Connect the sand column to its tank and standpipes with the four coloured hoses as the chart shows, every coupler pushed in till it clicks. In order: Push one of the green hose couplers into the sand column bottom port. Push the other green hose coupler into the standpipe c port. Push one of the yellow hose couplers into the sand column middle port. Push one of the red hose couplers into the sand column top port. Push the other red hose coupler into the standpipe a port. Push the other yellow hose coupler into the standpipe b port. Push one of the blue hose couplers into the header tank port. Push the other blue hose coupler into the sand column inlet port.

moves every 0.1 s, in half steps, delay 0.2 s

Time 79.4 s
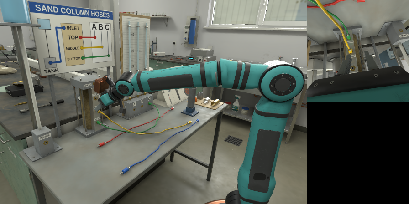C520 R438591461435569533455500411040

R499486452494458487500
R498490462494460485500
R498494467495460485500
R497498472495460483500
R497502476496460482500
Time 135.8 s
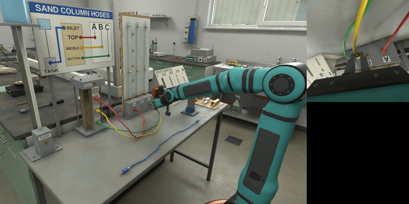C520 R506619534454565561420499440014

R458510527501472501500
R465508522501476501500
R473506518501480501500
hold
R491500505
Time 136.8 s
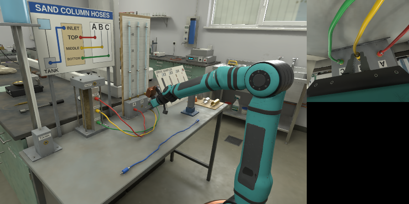C520 R495622541440564549437500423014

R494496505
R486496509496500495500
R483496511496500495500
R483494511
R486494511
R489496509
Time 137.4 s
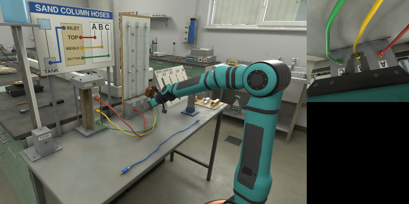C520 R494622542442566547437500423014

R492498506
R494498502
hold
hold
hold
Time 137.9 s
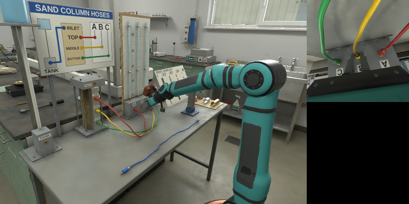C520 R491622544442567547437500423014

R500496500
hold
R498496501
R497496503
R494496502
R493496504
R493498504
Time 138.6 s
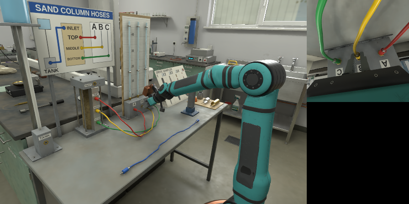C520 R491622545442567547437500423014

R491496505
R492496506
R491498508
R491498508
R489498506
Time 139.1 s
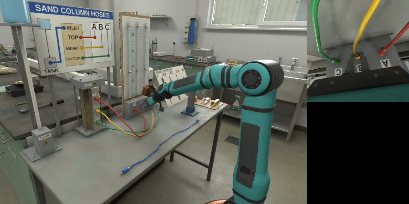C520 R490622546442567547437500423014

R488498507
R486498509
R485500510
R485500510503500503500
hold
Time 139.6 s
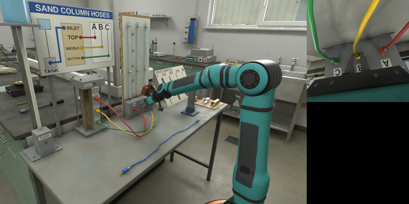C520 R489622546443567547437500423014

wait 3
R491500505
R494500502
R498498501501500502500
R502498499
R505498496
R505496493
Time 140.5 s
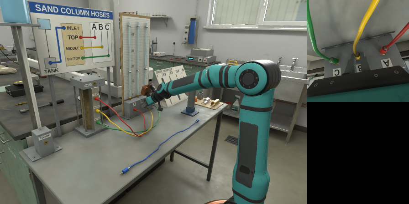C520 R488622547442567547437499423014

hold
hold
hold
R502496496499498498526
R502496499
R500496500
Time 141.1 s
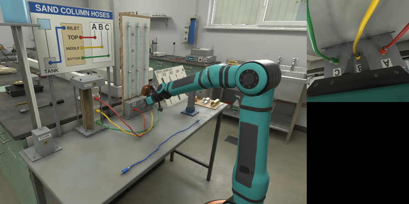C520 R488622547442566547437499423014

hold
R500496497
R505492493
R514482486
R523472481
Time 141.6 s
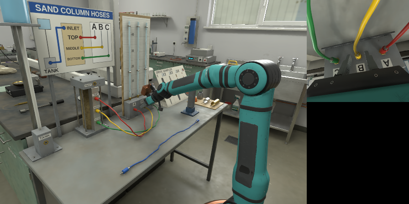C520 R488621547442567546437499422040

R533462474
R539456469
R531466472
R519478482
hold
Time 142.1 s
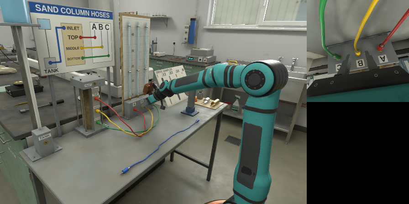C520 R492617544442567546437499422040

hold
hold
R508488488501496502500
R516476479501492502500
R527458463503484503500
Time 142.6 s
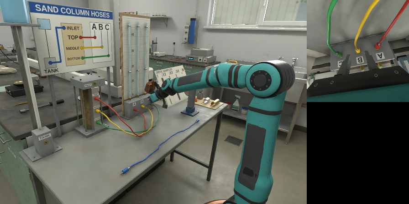C520 R495614542442567546437499422040

R535444447502476503500
R542440433504468505500
R547444420502464503500
R546458413502460503500
R543474408501458502500
